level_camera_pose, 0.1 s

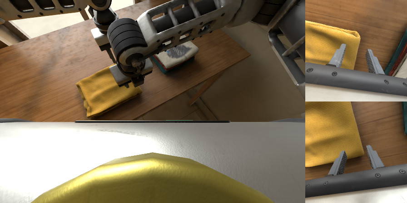R -70 346 216, -12 97 22, 88 0 48, 50. L -135 345 333, 0 100 0, 88 0 48, 50. Base. Head 0 69. Camera 1223, 0 93 36, 100 0 0
R482587304488597522588500548050 L466586333500600500588500548050 B500500500 E500500

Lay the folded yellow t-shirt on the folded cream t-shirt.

R483587304488597521587500549050 L466587333500600500587500550050
